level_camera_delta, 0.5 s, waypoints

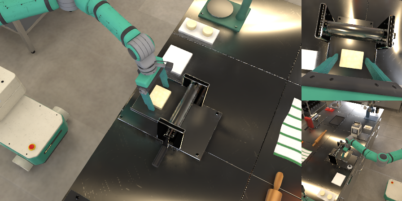R 29 1047 585, 23 97 -13, -48 0 -88, 110. Camera 1188, 0 88 47, 100 0 0

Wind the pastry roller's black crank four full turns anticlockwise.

R486452476491490500492
